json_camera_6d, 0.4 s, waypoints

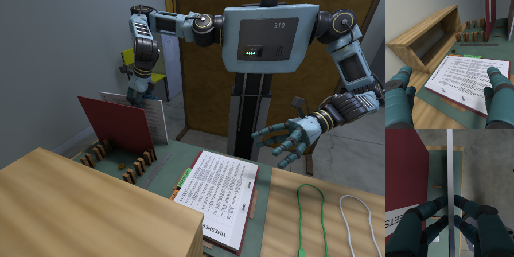R -217 -98 729, -30 69 65, 37 -54 75, 0, tips 18 -7 130, 19 10 131, -19 10 130, -19 -6 131. L 203 52 496, -88 47 8, -6 -27 96, 112, tips 18 66 131, 19 -66 131, -19 -66 131, -19 66 131. Base. Camera 519, -5 -82 -57
{"right": {"position": [-0.217, -0.098, 0.729], "rotation": [-0.877, -0.472, 0.093, 0.373, -0.544, 0.752], "gripper": 0.000, "thumb": [0.018, -0.007, 0.130], "index": [0.019, 0.010, 0.131], "middle": [-0.019, 0.010, 0.130], "ring": [-0.019, -0.006, 0.131]}, "left": {"position": [0.203, 0.052, 0.496], "rotation": [-0.469, -0.843, -0.264, -0.055, -0.270, 0.961], "gripper": 0.112, "thumb": [0.018, 0.066, 0.131], "index": [0.019, -0.066, 0.131], "middle": [-0.019, -0.066, 0.131], "ring": [-0.019, 0.066, 0.131]}, "base": [0.000, 0.000, 0.000]}

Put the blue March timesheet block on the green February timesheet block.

{"right": {"position": [-0.209, -0.134, 0.704], "rotation": [-0.891, -0.442, 0.103, 0.360, -0.550, 0.753], "gripper": 0.000, "thumb": [0.018, 0.019, 0.113], "index": [0.019, -0.031, 0.098], "middle": [-0.019, -0.028, 0.101], "ring": [-0.019, 0.033, 0.098]}, "left": {"position": [0.203, 0.052, 0.496], "rotation": [-0.470, -0.843, -0.263, -0.055, -0.269, 0.961], "gripper": 0.112, "thumb": [0.018, 0.066, 0.131], "index": [0.019, -0.066, 0.132], "middle": [-0.019, -0.066, 0.132], "ring": [-0.019, 0.066, 0.131]}, "base": [0.000, 0.000, 0.000]}
